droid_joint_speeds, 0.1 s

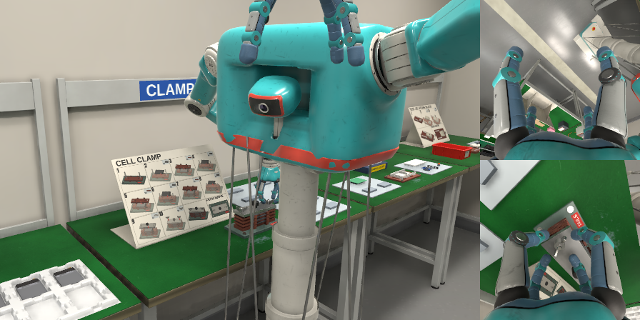R joints -22 62 -116 107 129 64 -63, -258 -351 95, 0 0 -100, 98 18 0, 47, tips 0 -30 123, 31 0 123, 0 30 123, -31 0 123. L joints 88 73 -51 96 -73 115 -42, 427 336 615, 0 0 -100, 0 -100 0, 126, tips 0 73 123, 73 0 123, 0 -73 123, -73 0 123. Torso joints 680. Base. Camera 778 636 614, -65 -72 -25, -75 67 2

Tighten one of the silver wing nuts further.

[0.08, 0.09, -0.18, 0.19, -0.04, 0.14, -0.65, 0.62, 0.000, 0.000, 0.000, 0.000, 0.000, 0.000, 0.000, 0.000, 0.000, 0.000, 0.000, 0.000, 0.00, 0.00, 0.00, 0.00, 0.00, 0.00, 0.00, 0.00, 0.000, 0.000, 0.000, 0.000, 0.000, 0.000, 0.000, 0.000, 0.000, 0.000, 0.000, 0.000, 0.000, 0.000, 0.000, 0.00]
